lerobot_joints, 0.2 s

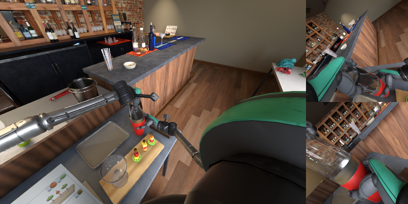R joints -3 15 9 76 112 -43 -19, 497 -236 106, 37 92 -13, 93 -38 0, 75, tips 16 6 124, 21 97 125, 4 93 125, -12 93 122, -28 93 108. L joints 83 -2 -93 81 42 -57 57, 471 -237 276, 20 -8 -98, -75 63 -21, 58, tips 16 -12 125, 21 -83 125, 4 -86 126, -12 -81 121, -27 -80 109. Torso joints 460. Base. Head -36 39. Camera 70 -51 649, 63 -45 -64, -59 -81 0
{"right_j1.pos": -3.2, "right_j2.pos": 14.8, "right_j3.pos": 9.4, "right_j4.pos": 76.5, "right_j5.pos": 112.0, "right_j6.pos": -43.4, "right_j7.pos": -18.8, "right_grip.pos": 78, "right_thumb_x.pos": 15.6, "right_thumb_y.pos": 5.6, "right_thumb_z.pos": 124.2, "right_index_x.pos": 20.7, "right_index_y.pos": 97.2, "right_index_z.pos": 125.4, "right_middle_x.pos": 3.9, "right_middle_y.pos": 93.4, "right_middle_z.pos": 125.4, "right_ring_x.pos": -12.4, "right_ring_y.pos": 93.1, "right_ring_z.pos": 122.4, "right_little_x.pos": -28.0, "right_little_y.pos": 92.5, "right_little_z.pos": 108.0, "left_j1.pos": 83.5, "left_j2.pos": -2.5, "left_j3.pos": -92.9, "left_j4.pos": 81.1, "left_j5.pos": 42.0, "left_j6.pos": -56.8, "left_j7.pos": 57.0, "left_grip.pos": 60, "left_thumb_x.pos": 16.1, "left_thumb_y.pos": -12.0, "left_thumb_z.pos": 124.5, "left_index_x.pos": 20.8, "left_index_y.pos": -83.1, "left_index_z.pos": 125.4, "left_middle_x.pos": 3.6, "left_middle_y.pos": -86.3, "left_middle_z.pos": 125.8, "left_ring_x.pos": -12.5, "left_ring_y.pos": -80.8, "left_ring_z.pos": 121.1, "left_little_x.pos": -27.2, "left_little_y.pos": -79.7, "left_little_z.pos": 109.3, "t1.pos": 459.7, "forward.pos": 0.0, "left.pos": 0.0, "turn_left.pos": 0.0, "pan.pos": -35.9, "tilt.pos": 39.4}

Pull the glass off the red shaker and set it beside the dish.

{"right_j1.pos": -3.3, "right_j2.pos": 14.9, "right_j3.pos": 9.3, "right_j4.pos": 76.7, "right_j5.pos": 111.9, "right_j6.pos": -43.2, "right_j7.pos": -18.4, "right_grip.pos": 62, "right_thumb_x.pos": 18.6, "right_thumb_y.pos": 41.9, "right_thumb_z.pos": 118.1, "right_index_x.pos": 21.3, "right_index_y.pos": 85.7, "right_index_z.pos": 126.5, "right_middle_x.pos": 3.9, "right_middle_y.pos": 79.9, "right_middle_z.pos": 124.7, "right_ring_x.pos": -11.7, "right_ring_y.pos": 87.3, "right_ring_z.pos": 122.7, "right_little_x.pos": -28.0, "right_little_y.pos": 92.5, "right_little_z.pos": 108.4, "left_j1.pos": 83.6, "left_j2.pos": -2.4, "left_j3.pos": -92.8, "left_j4.pos": 81.3, "left_j5.pos": 42.0, "left_j6.pos": -56.9, "left_j7.pos": 57.0, "left_grip.pos": 45, "left_thumb_x.pos": 15.1, "left_thumb_y.pos": -41.0, "left_thumb_z.pos": 118.5, "left_index_x.pos": 20.9, "left_index_y.pos": -64.5, "left_index_z.pos": 123.4, "left_middle_x.pos": 4.6, "left_middle_y.pos": -75.8, "left_middle_z.pos": 123.8, "left_ring_x.pos": -11.7, "left_ring_y.pos": -76.3, "left_ring_z.pos": 120.6, "left_little_x.pos": -27.2, "left_little_y.pos": -79.6, "left_little_z.pos": 109.3, "t1.pos": 459.8, "forward.pos": 0.0, "left.pos": 0.0, "turn_left.pos": 0.0, "pan.pos": -35.8, "tilt.pos": 39.4}
